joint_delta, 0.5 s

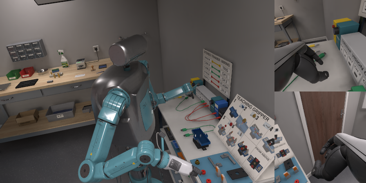R joints -19 42 34 134 56 -63 60, 399 -361 262, 39 60 -70, 84 -54 0, 12, tips 17 28 106, 18 66 108, 6 43 74. L joints 4 12 21 102 -34 -93 115, 350 556 74, 39 34 -86, 65 -76 0, 13, tips 15 -27 124, 15 -67 125, 6 -43 74. Torso joints 420. Base. Camera 425 -960 933, -30 84 -45, 95 28 -13

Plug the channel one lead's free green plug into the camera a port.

R500500500500500500500501t500499500i500500500m500500499 L496497570472475468563501t500500500i500501500m500500499 B500500500
